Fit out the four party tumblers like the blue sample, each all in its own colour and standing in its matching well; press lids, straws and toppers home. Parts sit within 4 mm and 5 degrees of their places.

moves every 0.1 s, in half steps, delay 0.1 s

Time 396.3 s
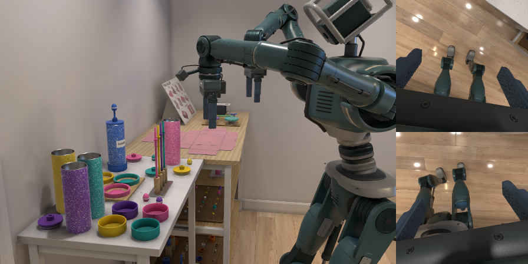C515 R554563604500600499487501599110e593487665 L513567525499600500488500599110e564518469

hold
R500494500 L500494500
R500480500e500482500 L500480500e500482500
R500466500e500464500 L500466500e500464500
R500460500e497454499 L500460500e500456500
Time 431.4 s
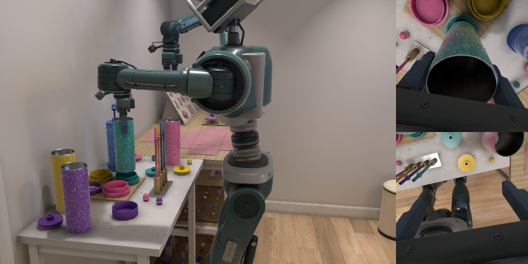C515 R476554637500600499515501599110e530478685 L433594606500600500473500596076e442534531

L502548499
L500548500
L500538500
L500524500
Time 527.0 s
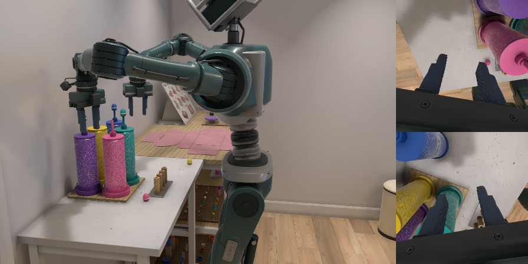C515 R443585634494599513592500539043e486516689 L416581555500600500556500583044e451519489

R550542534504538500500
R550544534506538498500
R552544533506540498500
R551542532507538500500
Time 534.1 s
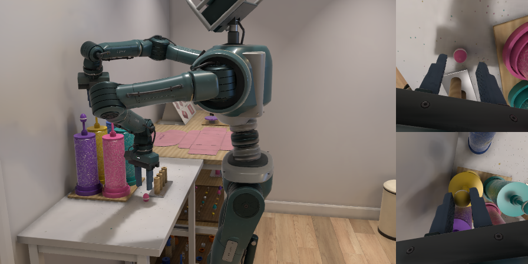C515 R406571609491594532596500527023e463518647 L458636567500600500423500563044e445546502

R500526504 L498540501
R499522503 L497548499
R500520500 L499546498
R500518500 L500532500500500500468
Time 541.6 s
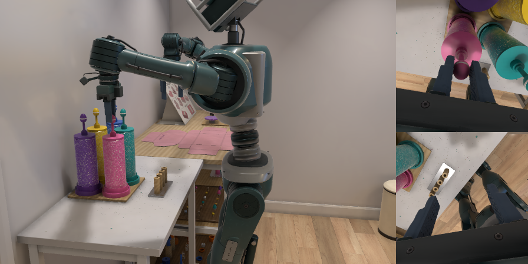C515 R478566626500600500575500566070e497520699 L428579579500600500516500599028e446517506

hold
L500494500
L500478500
L505458497500500500534
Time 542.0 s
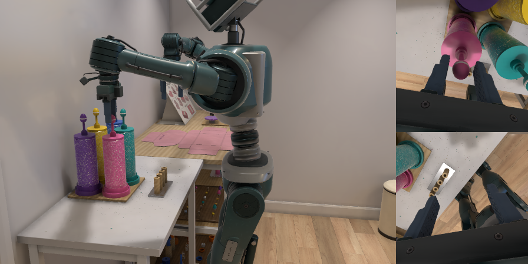C515 R478566626500600500575500566070e497520699 L428578579500600500516500599036e446517506

L512444490
L527446478
L546468461
L563492446
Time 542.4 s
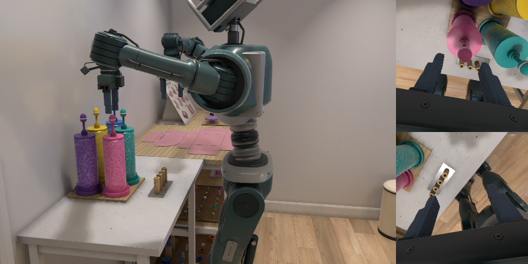C515 R478566626500600500575500566070e497520699 L431568577500600500516500599056e447512504

L572514435e525498432
L576528433
L579538434
L577542435
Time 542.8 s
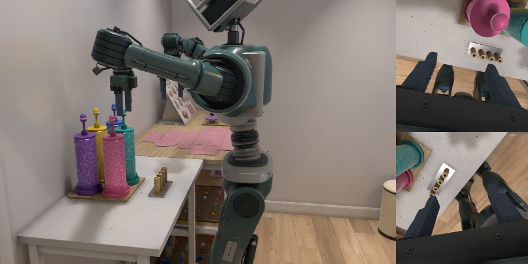C515 R478566626500600500575500566070e497520699 L445570565499600500516500599070e453512490

L575544436
L570540439
L557532452e529512456
L537520469
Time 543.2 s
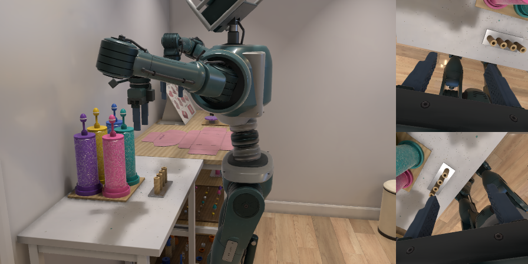C515 R478566626500600500575500566070e497520699 L460578551499600500516500599070e459517476

L515508486
L504502495
L500500500
hold
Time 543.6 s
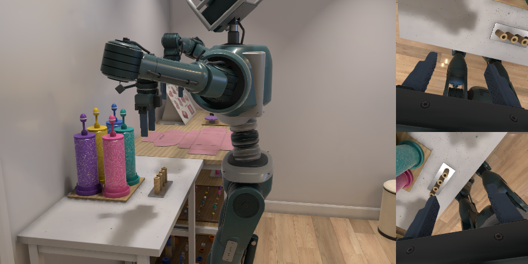C515 R478566626500600500576500566070e497520699 L465581547500600500516500599070e462518472

hold
hold
hold
hold
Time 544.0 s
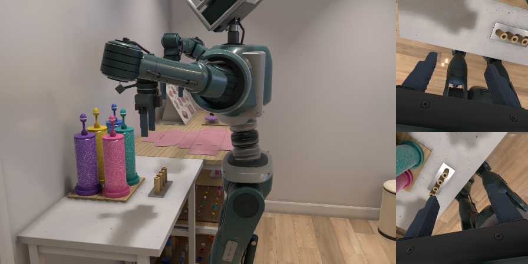C515 R478566626500600500575500566070e497520699 L465581547500600500516500599070e462518473

hold
hold
hold
hold
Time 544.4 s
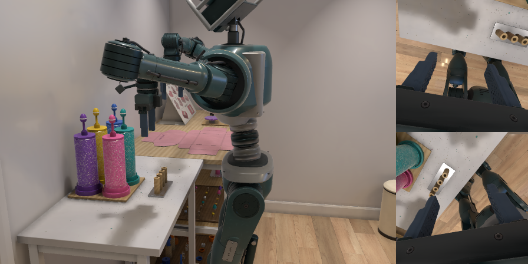C515 R478566626500600500575500566070e497520699 L465581547500600500516500599070e462518473

done
